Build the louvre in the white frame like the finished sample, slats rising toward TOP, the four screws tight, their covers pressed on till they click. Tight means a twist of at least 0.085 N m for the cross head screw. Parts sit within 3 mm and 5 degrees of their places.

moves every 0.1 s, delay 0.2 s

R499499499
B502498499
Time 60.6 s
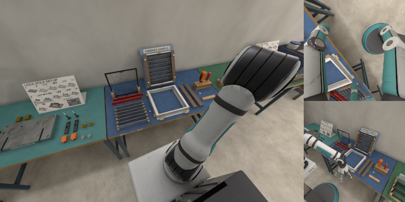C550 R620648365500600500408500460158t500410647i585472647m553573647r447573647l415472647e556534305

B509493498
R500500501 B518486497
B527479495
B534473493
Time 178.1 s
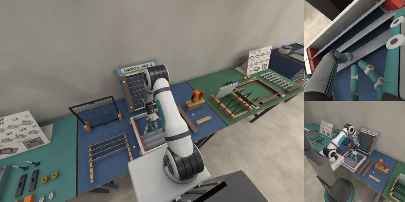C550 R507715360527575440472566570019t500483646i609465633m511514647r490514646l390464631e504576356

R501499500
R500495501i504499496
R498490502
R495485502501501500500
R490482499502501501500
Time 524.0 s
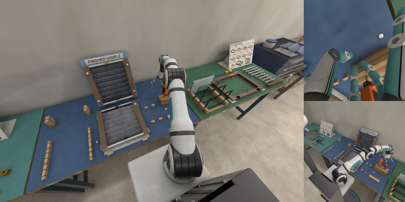C550 R526677461500600498539498408024t500480647i611464631m512516647r488516647l391465633e528585364

R531514506500504499500
R527518501500503499500
R523519497500503499500
R518519495500502500500
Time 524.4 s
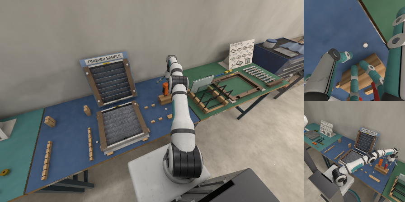C550 R541682466501600497532497405024t500480647i611464631m512516647r488516647l391465633e535599367

R512519495500501500500
R506517495
R502513495
R501507496
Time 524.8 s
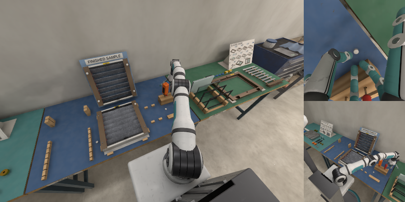C550 R549690465501600497529497404024t500480647i611464631m512516647r488516647l391465633e538604368

hold
R500499499
hold
hold
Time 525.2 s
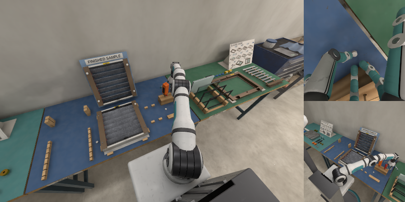C550 R550695463501600497529497404024t500480647i611464631m512516647r488516647l391465633e539604367

hold
R500499498500501500500
hold
R500500498
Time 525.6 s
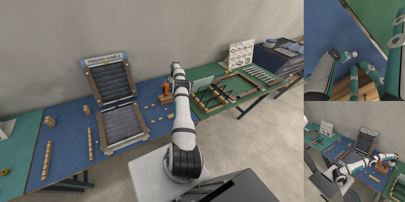C550 R550695464501600497529497404024t500480647i611464631m512516647r488516647l391465633e539605367

R500501497501500500500
R500504496502500500500
R500507496502500501500
R500509496502500501500
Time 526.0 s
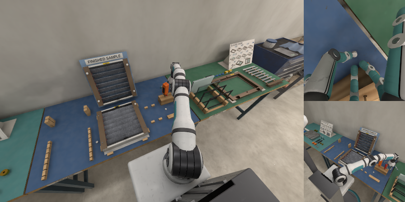C550 R550695463501600498528497404024t500480647i611464631m512516647r488516647l391465633e539604367

R500510497
R500510498
R500511498
R500508499
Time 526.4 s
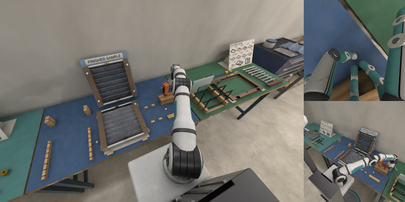C550 R550700462500600500528500404024t500480647i611464631m512516647r488516647l391465633e539601367

R500505499
R500503499
hold
hold
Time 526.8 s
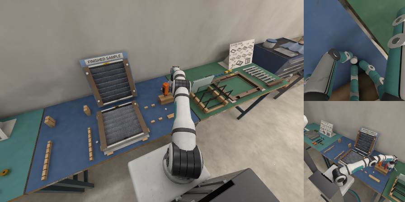C550 R550704462500600499528499404024t500480647i611464631m512516647r488516647l391465633e539605367

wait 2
R499500499t500504500m498497500r502497500
R499500500t500505500m497496500r503496500
Rt500503500m498497500r502498500
Rt500503499i500500499m498497499r502497499l498499498
Rt500502499i499500501r502497499l499499499
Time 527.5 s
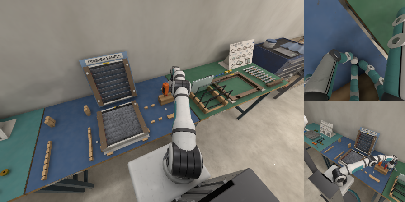C550 R550704463500600500528500404020t500483647i611464631m511515647r490515647l391465633e539606368

Ri498501501m499498499
Rt500502499l500500499
Ri499500500
Ri497501502
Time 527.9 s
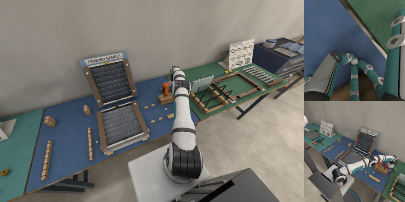C550 R550704463500600499528499404015t500485646i609464633m509513646r491513647l391464633e539606368

Ri498501502
Rl497499497
R500499499i499500501
R500497499
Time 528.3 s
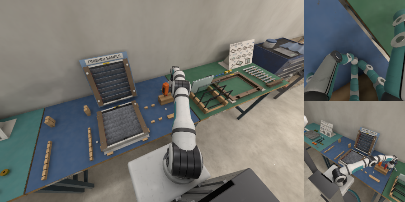C550 R550704463500600499528499404014t500485646i607465634m509512646r491512647l395466636e539606368

R500495499
R500493499
R499492499
R499492499
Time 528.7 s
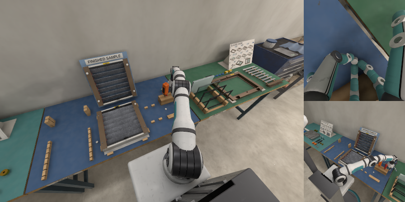C550 R550703463500600500528499404014t500485646i606465635m509512646r491512647l396466637e539605367

R499493499
R500495499
hold
hold
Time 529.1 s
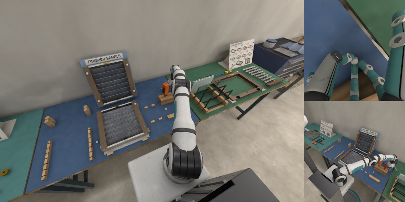C550 R550700463500600500528500404014t500485646i606465635m509512646r491512647l396466637e539603367

hold
hold
R499498498
R498498497
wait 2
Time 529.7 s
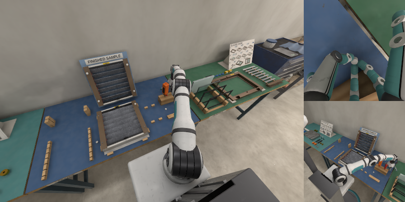C550 R550700463500600500528499404014t500485646i606465635m509512646r491512647l396466637e539603367

hold
R498493501
R496487502500499500500
R494480504
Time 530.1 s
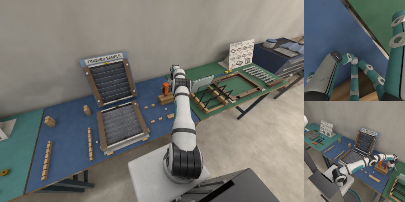C550 R549700463500600500528500404014t500485646i606465635m509512646r491512647l396466637e539602367

R493475505500499500500
R488474504500498500500
R483476500500497500500
R475478495500496500500
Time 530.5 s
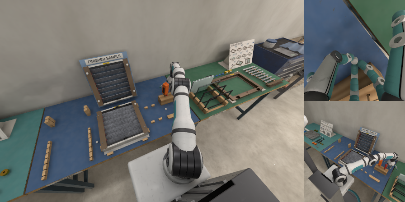C550 R547692465500600500529500404014t500485646i606465635m509512646r491512647l396466637e538601367

R469479491500495500500
R463481488500493500500
R460484486500492501500
R459487483500491501500
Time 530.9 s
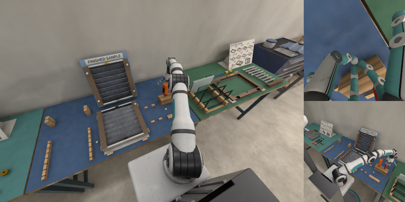C550 R537683464500600500535500406014t500485646i606465635m509512646r491512647l396466637e533592366

R459489480500490500500
R458491476500487500500
R457492473500485500500
R457493472500485500500
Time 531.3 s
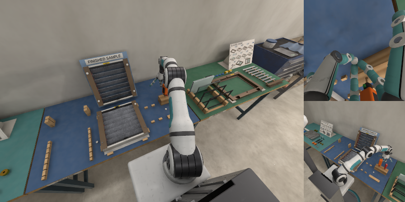C550 R520678457500600500547500412014t500485646i606465635m509512646r491512647l396466637e525580361

R458494471500485500500
R461494472499485501500
R466494472499484501500
R476496472500483500500
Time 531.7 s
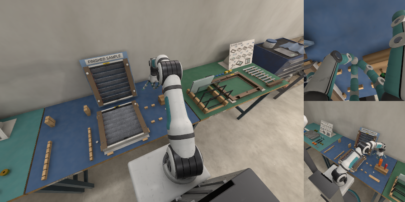C550 R501675446501600501566500425014t500485646i606465635m509512646r491512647l396466637e517568355

R485498472500483500500
R491498472499482501500
R494498473499482501500
R496499474500482500500
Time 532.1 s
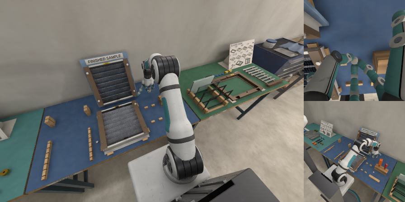C550 R490674434500600500582500443014t500485646i606465635m509512646r491512647l396466637e512560348

R497499474500482500500
R497500473499482500500
R497500473499482500500
R496500473500482500500
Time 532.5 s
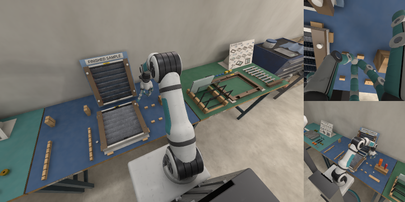C550 R488674423500600500595500467014t500485646i606465635m509512646r491512647l396466637e512554342

R496499473500482500500
R496499473500482500500
R496499473500482500500
R497499473500482501500
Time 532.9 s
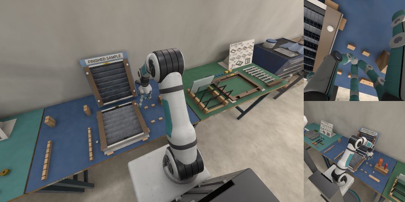C550 R486674412500600500600500494014t500485646i606465635m509512646r491512647l396466637e511548336

R497499472499482501500
R498500472499482500500
R500500473500482500500
R502501473500482500500
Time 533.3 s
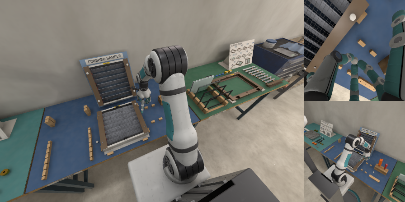C550 R484674400500600500598500521014t500485646i606465635m509512646r491512647l396466637e511543329

R503501472499482500500
R503502471499482500500
R503502471500482500500
R502501471500482500500
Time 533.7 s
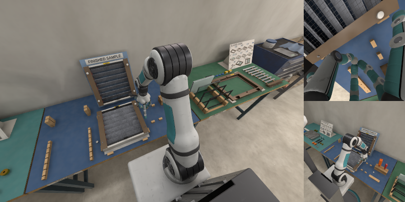C550 R484675389500600500588500547014t500485646i606465635m509512646r491512647l396466637e512539323

R502501471500482500500
R502502471499482500500
R502502471499482500500
R502502473500483501500
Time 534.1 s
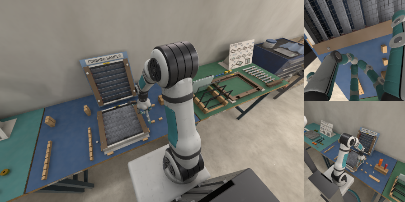C550 R484676376500600500572500569014t500485646i606465635m509512646r491512647l396466637e513535316

R502503473500484501500
R502504474500485500500
R502505476500486500500
R501505481499489500500
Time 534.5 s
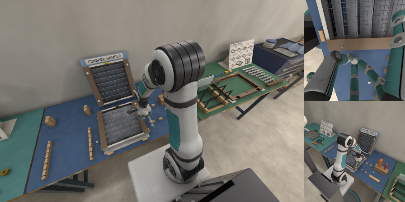C550 R485677365500600500552500585014t500485646i606465635m509512646r491512647l396466637e514533311

R501504487499493500500
R501502493
R501500497500499500500
hold
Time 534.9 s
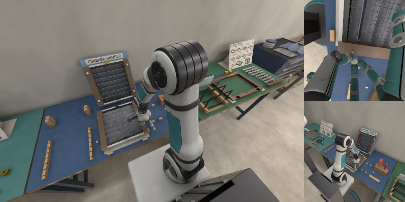C550 R485679357500600500538500593014t500485646i606465635m509512646r491512647l396466637e514532308

hold
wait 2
R502500501
hold
hold
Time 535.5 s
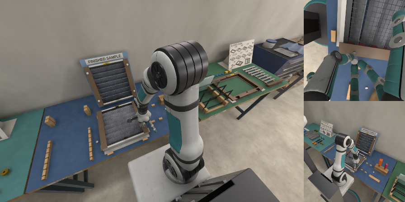C550 R485679356501600500537500593014t500485646i606465635m509512646r491512647l396466637e514532308

hold
R502502499
R503506499
R503510499
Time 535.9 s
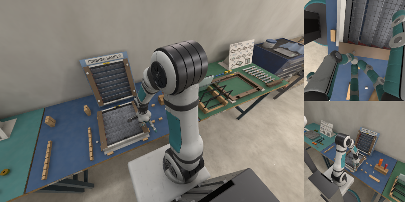C550 R485680356500600500537500593014t500485646i606465635m509512646r491512647l396466637e514532308

R502513500
R502514500
R502514500
R502511499
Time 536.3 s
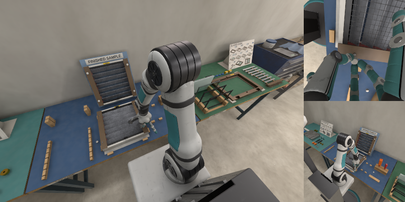C550 R485685356501600499537500593014t500485646i606465635m509512646r491512647l396466637e512534312

R501507499
R501503499
hold
hold
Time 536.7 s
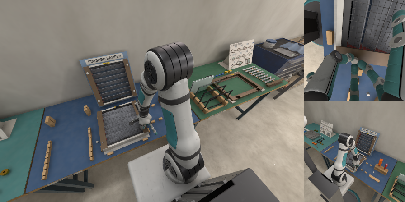C550 R486689356501600499537500593014t500485646i606465635m509512646r491512647l396466637e509536316

R501500500
hold
R500501500
R500501500
R501501500
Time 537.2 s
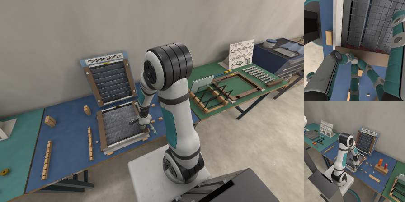C550 R485690356501600500537500593014t500485646i606465635m509512646r491512647l396466637e509536316

R502501500
hold
R501500499
R501500499
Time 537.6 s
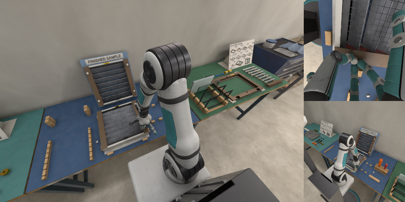C550 R485690356501600500537500593014t500485646i606465635m509512646r491512647l396466637e509537317

hold
hold
Rt500503499m498498499r503497498
R501501499t500506497i498501502m497495497r505495496l497499497
Rt500510495i494502504m495492495r507492494l499500499
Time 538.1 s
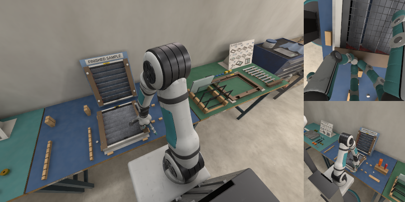C550 R485691356501600500537500593014t500485646i606465635m509512646r491512647l396466637e508537317

R501502500t500511494i494502504m494492495r507491494l501500501
R501502500t500512493i494502504m493491494r507490493l502501501
R501502500t500514492i494502504m493491494r508489493l501500501
R501504500i493502504m493490493r508489492l501501501
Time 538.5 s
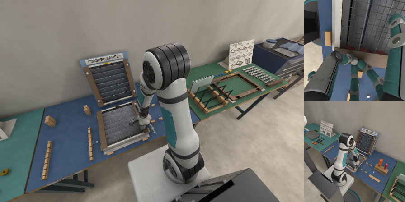C550 R485691356501600500537500593011t500486646i601467638m508511645r492511646l398467639e508537318

R501505500i493502504l504501503
Ri493502504l502501502
R501506500
R501507500
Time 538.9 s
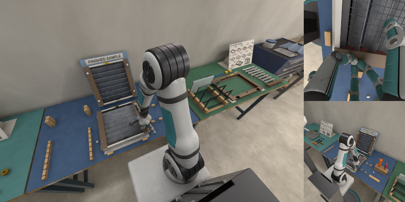C550 R485691357500600500537500593011t500487645i594469643m508511645r492511645l400468640e508537318

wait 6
R501506500t500510494i499501500m494493495r505492495
R501504500t500507496m496495497r504494497
R501503500t500505497m497496498r503496498
R501501499t500504499m498497499r502497499
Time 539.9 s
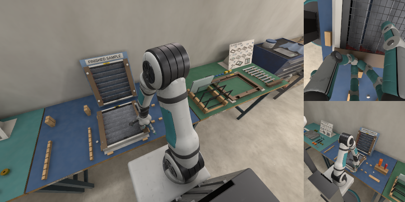C550 R485691357500600500537500593011t500487645i589471645m508511645r492511645l403468642e508537318

R501500499t500503499i502499499m498498499r502498499l497499498
Ri505498498m499498499l495498497
R501500500t500503499i507498497m499498499r502498499l494498496
R501499500t500501500i509497495m500499500r501499500l494498495
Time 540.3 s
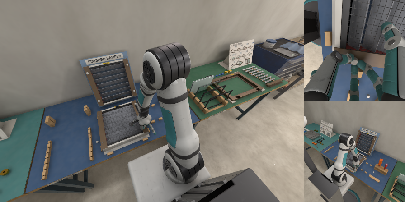C550 R485691356500600500537500593013t500486646i589471645m508512646r492512646l402468641e508537318

Ri509497495l494498495
Rt500502499i508497495r501499499l495498496
Ri506498496l499500499
R501499499
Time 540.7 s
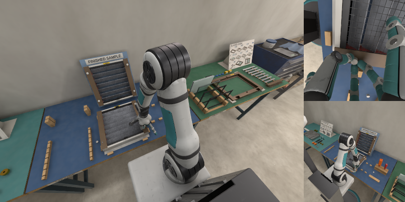C550 R485691356501600500537500593014t500485647i600468640m509512646r491512647l396466636e508537317

Ri503499498l499500499
Rl500500499
R501498500
Ri502499498
